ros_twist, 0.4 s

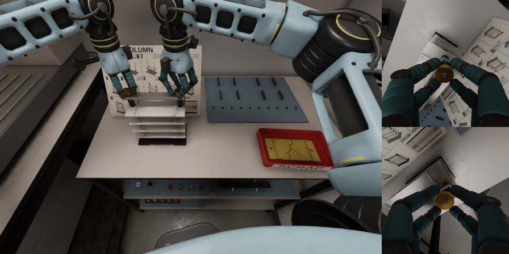R 508 -75 253, 0 0 -100, -75 -67 0, 13, tips 19 -15 131, 19 15 131, -19 14 131, -19 -15 131. L 549 85 252, 0 0 -100, 95 31 0, 13, tips 19 15 131, 19 -14 131, -19 -15 131, -19 15 131. Base. Camera 127 -18 575, 58 -14 -80, -24 -97 0

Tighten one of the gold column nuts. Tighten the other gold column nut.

right_twist: {linear: {x: 0.001, y: 0.000, z: -0.001}, angular: {x: 0.00, y: 0.01, z: 2.07}}
right_gripper: {position: 0.003}
right_thumb: {thumb_x: 0.000, thumb_y: 0.012, thumb_z: 0.001}
right_index: {index_x: 0.000, index_y: -0.013, index_z: 0.000}
right_middle: {middle_x: 0.000, middle_y: -0.013, middle_z: 0.000}
right_ring: {ring_x: 0.000, ring_y: 0.012, ring_z: 0.000}
left_twist: {linear: {x: 0.000, y: 0.000, z: 0.000}, angular: {x: 0.01, y: 0.00, z: 2.06}}
left_gripper: {position: 0.001}
left_thumb: {thumb_x: 0.000, thumb_y: -0.015, thumb_z: 0.000}
left_index: {index_x: 0.000, index_y: 0.016, index_z: 0.000}
left_middle: {middle_x: 0.000, middle_y: 0.016, middle_z: 0.000}
left_ring: {ring_x: 0.000, ring_y: -0.016, ring_z: 0.000}
cmd_vel: {linear: {x: 0.000, y: 0.000}, angular: {z: 0.000}}
